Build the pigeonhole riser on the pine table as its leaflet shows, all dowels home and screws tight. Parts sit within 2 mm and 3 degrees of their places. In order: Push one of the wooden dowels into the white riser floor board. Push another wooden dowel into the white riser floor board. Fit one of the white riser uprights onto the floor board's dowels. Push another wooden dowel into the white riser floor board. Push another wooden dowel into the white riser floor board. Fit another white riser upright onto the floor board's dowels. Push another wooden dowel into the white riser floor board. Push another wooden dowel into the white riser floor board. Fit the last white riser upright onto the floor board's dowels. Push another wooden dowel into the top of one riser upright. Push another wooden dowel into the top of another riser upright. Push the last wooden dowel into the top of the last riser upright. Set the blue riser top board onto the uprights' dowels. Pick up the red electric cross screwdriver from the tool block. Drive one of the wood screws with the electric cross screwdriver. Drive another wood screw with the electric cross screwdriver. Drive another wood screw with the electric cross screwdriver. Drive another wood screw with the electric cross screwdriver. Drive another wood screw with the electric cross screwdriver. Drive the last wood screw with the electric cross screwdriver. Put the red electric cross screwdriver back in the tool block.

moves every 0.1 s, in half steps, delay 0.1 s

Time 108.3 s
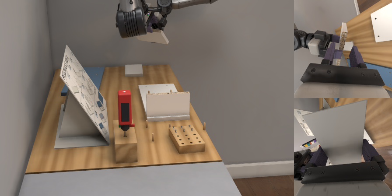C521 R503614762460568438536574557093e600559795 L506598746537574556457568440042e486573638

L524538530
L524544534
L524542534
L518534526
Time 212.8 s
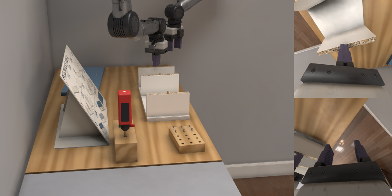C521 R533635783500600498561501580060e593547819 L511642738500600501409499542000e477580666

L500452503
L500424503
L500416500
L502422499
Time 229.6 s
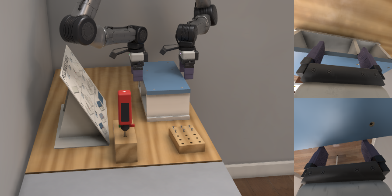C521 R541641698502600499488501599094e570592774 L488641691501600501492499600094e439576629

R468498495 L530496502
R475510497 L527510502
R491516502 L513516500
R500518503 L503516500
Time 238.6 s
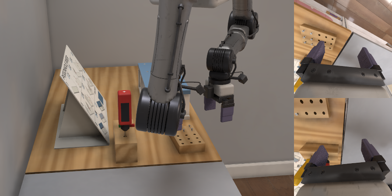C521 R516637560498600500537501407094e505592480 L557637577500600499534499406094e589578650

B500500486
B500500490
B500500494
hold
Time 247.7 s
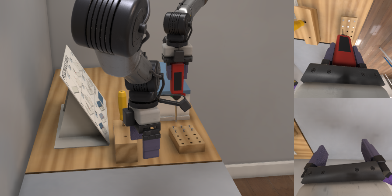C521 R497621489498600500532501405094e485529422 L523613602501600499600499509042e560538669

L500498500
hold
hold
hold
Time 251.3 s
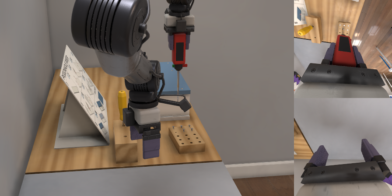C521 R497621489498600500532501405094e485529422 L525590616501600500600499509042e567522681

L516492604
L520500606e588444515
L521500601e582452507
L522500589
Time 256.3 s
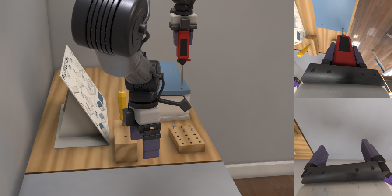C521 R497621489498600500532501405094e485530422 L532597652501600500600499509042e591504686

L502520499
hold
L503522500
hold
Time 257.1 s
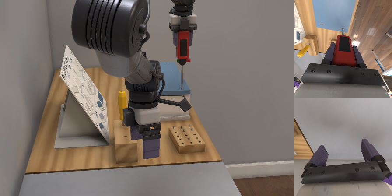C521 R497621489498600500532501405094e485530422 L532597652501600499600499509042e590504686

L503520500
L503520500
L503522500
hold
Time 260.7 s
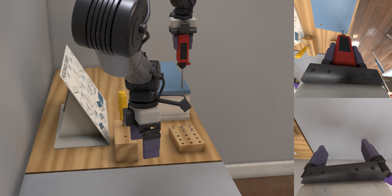C521 R497621489498600500532501405094e485530422 L532600652501600499599499510042e589506686

L503522500
hold
hold
L503524500
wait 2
L503518500
L503510500
L503494500
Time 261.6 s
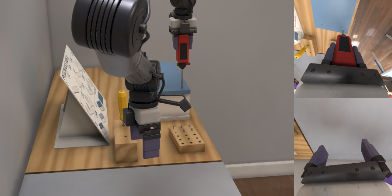C521 R497621489498600500532501405094e485530422 L532601652501600499599499511042e589506686

L503480495
L506484465
L509500431
L511524402
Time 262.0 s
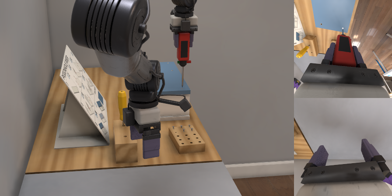C521 R497621489498600500532501405094e485529422 L532598650501600501600499508042e590506686

L512538393
L516546391
L516544391
L515542394
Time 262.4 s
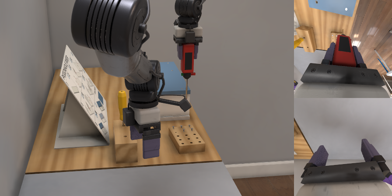C521 R497621489498600500532501405094e485529422 L534604631501600501600499508042e582519682

L510540400e469582451
L509530424
L507518454
L504508482
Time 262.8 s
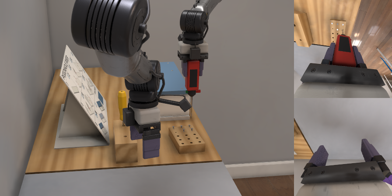C521 R497621488498600500532501405094e485530422 L537614608501600500600499509042e575535673

hold
hold
hold
hold
L499514498
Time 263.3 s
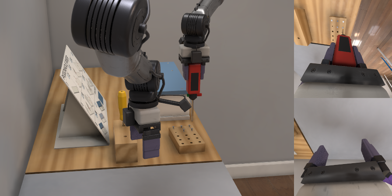C521 R497621489498600500532501405094e485529422 L538615606501600500600499509042e574537671

L499528498
L500528497
L500518500
L501512502
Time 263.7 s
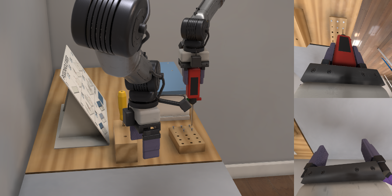C521 R497621489498600500532501405094e485530422 L537619605501600500600499509042e573539670

L500508500
L500508500
L501508502
hold
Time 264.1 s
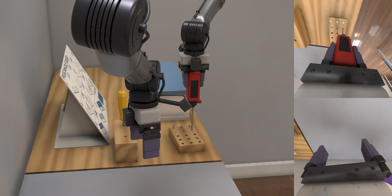C521 R497621489498600500532501405094e485529422 L537621605501600501600499509042e573539669

hold
hold
hold
hold
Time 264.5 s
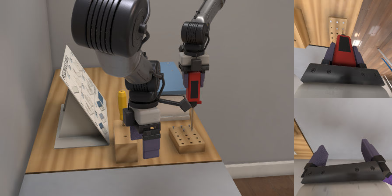C521 R497621489498600500532501405094e485530422 L537622605501600500600499509042e573539669

hold
hold
hold
hold
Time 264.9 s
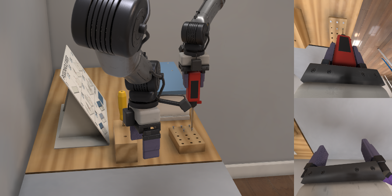C521 R497621489498600500532501405094e485530422 L538622605501600500600499509042e573539669

hold
L500498500
L500490500
L498480501
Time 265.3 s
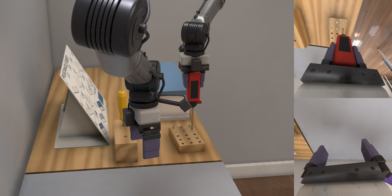C521 R497621489498600500532501405094e485530422 L538622606501600500600499509042e573539669

L498472501
L498466501
L498458501
L495440507
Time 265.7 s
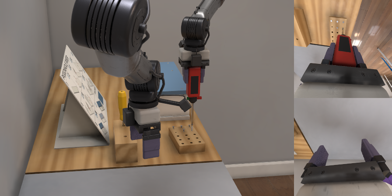C521 R497621489498600500532501405094e485530422 L538617606501600500600499509042e574537671

L490426513
L483412526
L476408537
L464418549e506444533
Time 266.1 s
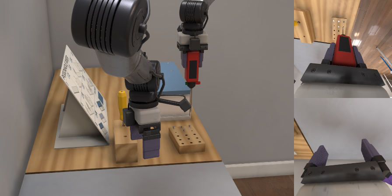C521 R497621489498600500532501405094e485530422 L535602608501600500600499508042e574531676

L453440560
L441464574
L433482586
L428492590
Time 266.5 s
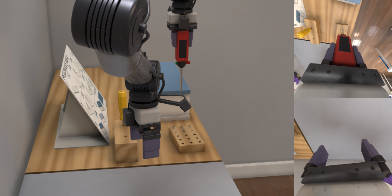C521 R497621489498600500532501405094e485529422 L526589621501600500600499509042e575519683

L429496587e492474509
L430498586e500492503
L435500579e496498501
L452498561
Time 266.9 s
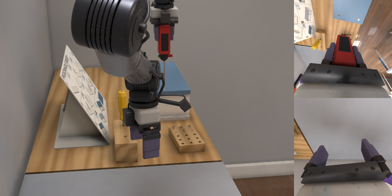C521 R497621489498600500532501405094e485529422 L512588639501600500600499509042e574513685

L467496539
L486498518
hold
hold
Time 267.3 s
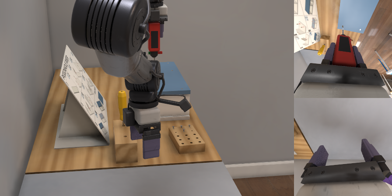C521 R497621489498600500532501405094e485530422 L505588649501600500600499509042e572512685

hold
hold
L500506500
L498514501
L497516500
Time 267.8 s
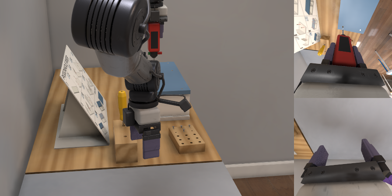C521 R497621489498600500532501405094e485530422 L504589649501600500600499509042e572512685

L500512500
L503510500
L503510500
hold
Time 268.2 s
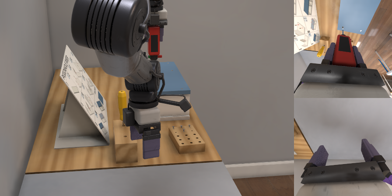C521 R497621489498600500532501405094e485530422 L504592649501600500600499509042e571514685

hold
hold
L500504500
L500510500
L500516500
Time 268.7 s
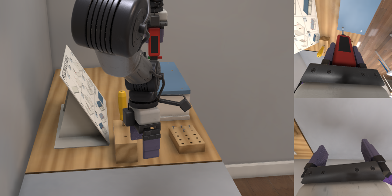C521 R497621489498600500532501405094e485530422 L505593649501600500600499509042e571514685

L498518501
L499512498
L499506498
hold
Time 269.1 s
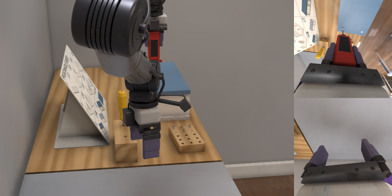C521 R497621489498600500532501405094e485529422 L504596649501600501600499509042e570516684

hold
L500508500
L500514500
L502518499
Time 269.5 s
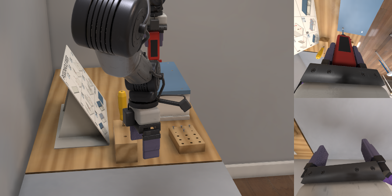C521 R497621489498600500532501405094e485530422 L504596649501600500600499509042e570516684

L503522498
L504522499
L504524499
hold
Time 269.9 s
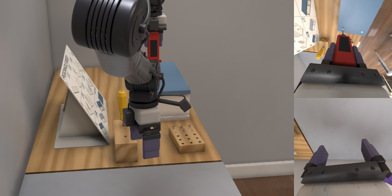C521 R497621489498600500532501405094e485530422 L504597649502600500600498509042e570516684

hold
hold
L503522498
L503522498
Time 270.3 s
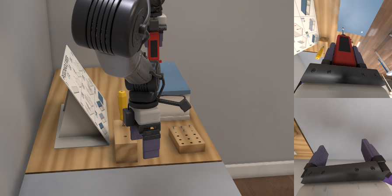C521 R497621489498600500532501405094e485530422 L504597649502600500600498509042e570516684

L503522498
L502524499
hold
hold
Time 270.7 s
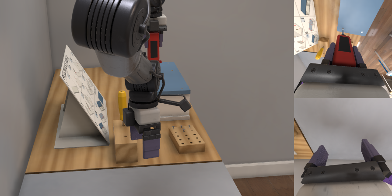C521 R497621489498600500532501405094e485530422 L504597649502600500600498509042e569516684

L503522498
L503522498
L503524498
hold
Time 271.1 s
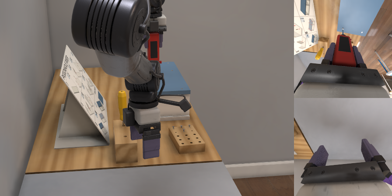C521 R497621489498600500532501405094e485530422 L504598649502600500600498509042e569516684

hold
hold
L503524500
hold
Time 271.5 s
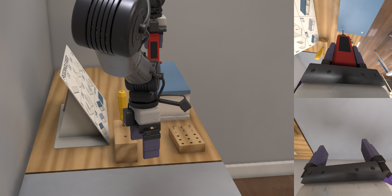C521 R497621489498600500532501405094e485530422 L504598649502600500600498509042e569517683

L503524498
hold
hold
L503524500
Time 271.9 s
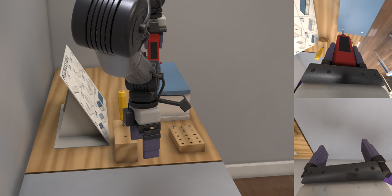C521 R497621489498600500532501405094e485530422 L504599649502600500600498510042e569517683

hold
L503524498
L503524498
hold
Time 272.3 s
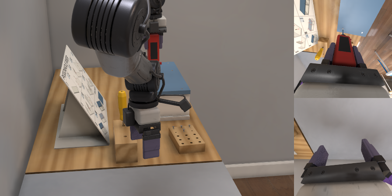C521 R497621489498600500532501405094e485530422 L504599649502600500599498510042e569517683

hold
L503524498
hold
L504524499
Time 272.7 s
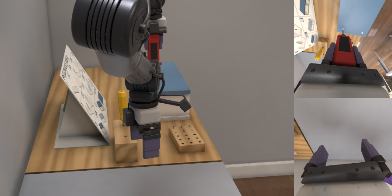C521 R497621489498600500532501405094e485530422 L504599649502600500599498510042e569517683

L503524500
hold
L503524498
L503524498
